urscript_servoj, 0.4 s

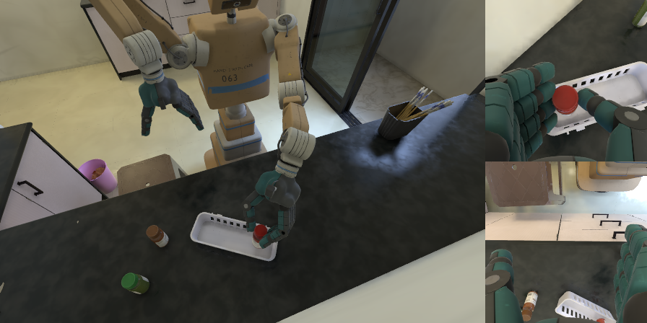R joints 7 146 125 -38 64 113, 351 -341 1073, 0 0 -100, 0 100 0, 156, tips 0 -96 181, 43 93 184, 14 93 184, -14 93 184, -43 93 184. L joints 79 -6 39 -151 68 -113, 790 -172 986, 46 -54 -71, -77 -64 0, 29, tips 0 29 179, 43 -26 183, 14 -26 183, -14 -26 183, -43 -26 183. Torso joints 423. Camera 993 -283 1615, -58 18 -80, 33 94 -3
servoj([0.1160, 2.5487, 2.1879, -0.6683, 1.1238, 1.9722]) # right
rq_move(0) # right
set_thumb([0.000, -0.096, 0.181]) # right
set_index([0.043, 0.093, 0.184]) # right
set_middle([0.014, 0.093, 0.184]) # right
set_ring([-0.014, 0.093, 0.184]) # right
set_little([-0.043, 0.093, 0.184]) # right
servoj([1.3868, -0.0963, 0.6800, -2.6408, 1.1784, -1.9783]) # left
rq_move(207) # left
set_thumb([0.000, 0.029, 0.179]) # left
set_index([0.043, -0.026, 0.183]) # left
set_middle([0.014, -0.026, 0.183]) # left
set_ring([-0.014, -0.026, 0.183]) # left
set_little([-0.043, -0.026, 0.183]) # left
set_torso([0.423])

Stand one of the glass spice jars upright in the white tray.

servoj([0.1169, 2.5478, 2.1885, -0.6690, 1.1245, 1.9732]) # right
servoj([1.3443, -0.1116, 0.6725, -2.6551, 1.1356, -2.0002]) # left
rq_move(231) # left
set_thumb([0.000, 0.005, 0.171]) # left
set_index([0.043, -0.015, 0.180]) # left
set_middle([0.014, -0.014, 0.179]) # left
set_ring([-0.014, -0.013, 0.179]) # left
set_little([-0.043, -0.015, 0.180]) # left
